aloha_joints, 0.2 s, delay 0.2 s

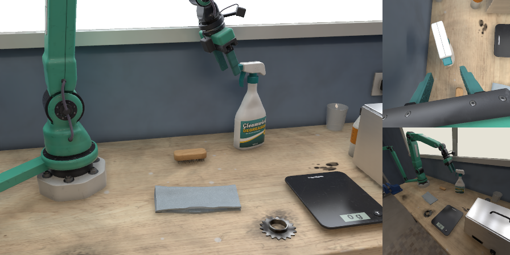R joints -59 2 110 43 -2, 234 396 258, 22 37 -91, 88 -48 2, 56. Camera 746 -544 522, -52 76 -39, 83 56 0
[-1.036, 0.035, 1.922, 0.747, -0.038, 0.51]

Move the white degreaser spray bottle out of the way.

[-1.035, 0.142, 1.811, 0.750, -0.039, 0.51]
